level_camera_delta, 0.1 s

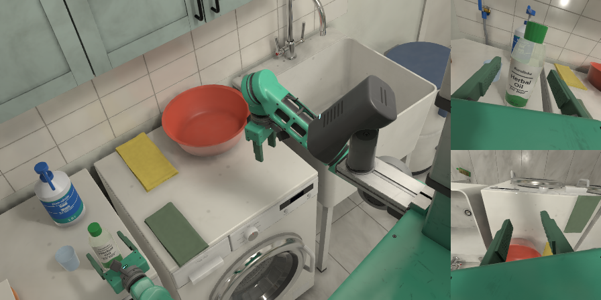R -7 1028 933, 0 100 1, -60 1 -80, 54. L -485 1152 731, -66 0 75, 75 0 66, 93. Base. Camera 1285, -9 73 68, 99 12 0

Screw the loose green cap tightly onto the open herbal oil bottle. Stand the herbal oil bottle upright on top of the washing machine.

R500500500500500500500 L534495462500500500500
